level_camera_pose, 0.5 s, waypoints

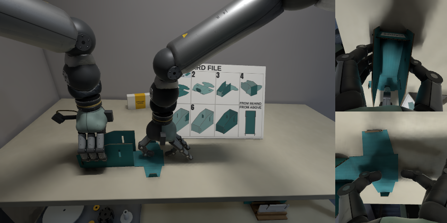R -6 398 369, -3 100 0, 99 3 11, 36, tips 0 -27 129, 23 103 129, 0 26 131, -23 102 129. L -193 354 352, 0 100 -1, -11 1 99, 59, tips 0 38 144, 23 -38 147, 0 -38 147, -23 -39 147. Base. Camera 409, 3 52 86, 100 -6 0
R498600342497600500599503511036t500500500i500500500m500500500r500500500 L452589338500600499489501599059t500500500i500500500m500500500r500500500 B500500500

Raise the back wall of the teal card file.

R498601342497600500599503510036 L452589338500600499489501599044t500482497i500513498m500511498r500507500
